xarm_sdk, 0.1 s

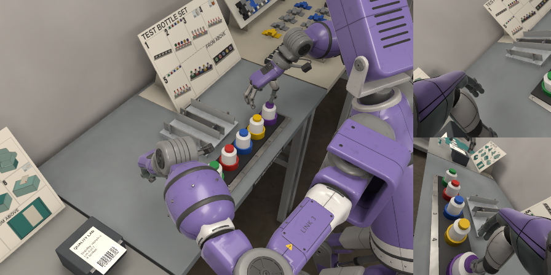R 436 -134 97, -1 -1 -100, 64 77 -1, 49, tips 15 14 124, 24 77 126, 6 77 126, -10 40 66. L 449 346 152, 0 0 -100, -96 27 0, 80, tips 15 1 124, 24 -94 126, 6 -94 125, -10 -40 66. Base. Camera -17 792 922, 42 -58 -70, -81 -58 -1
right.set_servo_cartesian([436.2, -134.3, 97.4, -179.2, 0.2, 139.9])
right.set_gripper_position(431)
right.move_thumb(14.6, 13.7, 124.0)
right.move_index(23.7, 77.4, 125.7)
right.move_middle(6.4, 77.4, 125.5)
right.move_ring(-10.0, 40.1, 66.2)
left.set_servo_cartesian([449.1, 346.0, 151.9, 180.0, 0.2, -105.5])
left.set_gripper_position(704)
left.move_thumb(15.2, 0.6, 124.2)
left.move_index(24.0, -93.7, 125.7)
left.move_middle(6.1, -94.2, 125.4)
left.move_ring(-9.9, -39.8, 65.7)
base.move(0.0, 0.0, 0.0)

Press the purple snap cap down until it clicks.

right.set_servo_cartesian([436.4, -134.0, 94.4, -180.3, 0.0, 140.0])
right.set_gripper_position(512)
right.move_thumb(15.6, 9.7, 125.0)
right.move_index(23.7, 86.4, 125.7)
right.move_middle(6.4, 86.4, 125.5)
right.move_ring(-10.0, 40.2, 66.3)
left.set_servo_cartesian([450.5, 345.7, 151.8, 179.9, 0.2, -105.5])
left.set_gripper_position(700)
left.move_thumb(15.2, 0.5, 124.3)
left.move_index(23.9, -93.0, 125.6)
left.move_middle(6.1, -94.4, 125.4)
left.move_ring(-9.9, -39.8, 65.8)
base.move(-0.2, 0.2, 0.0)
